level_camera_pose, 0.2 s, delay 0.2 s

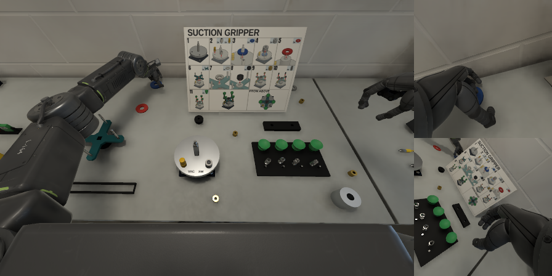R 399 274 255, 0 100 1, -42 0 91, 28, tips 12 19 105, 20 59 105, 5 59 105, -8 34 55, -18 33 50. L -218 467 624, 36 93 8, 25 -1 -97, 38, tips 13 -4 96, 13 -74 97, 5 -36 62, -8 -34 56, -18 -33 50. Base. Head 0 57. Camera 496, -1 84 54, 100 1 0
R600568314500600501458500591028t500500500i500500500m500500500r500500500l500500500 L445617406536593508525499403038t500500500i500500500m500500500r500500500l500500500 B500500500 E500500

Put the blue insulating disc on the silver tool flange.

R598568314501600500458500591028m500501500r500500499l500500499 L444617407536593508525498403038m500500499 B514530506
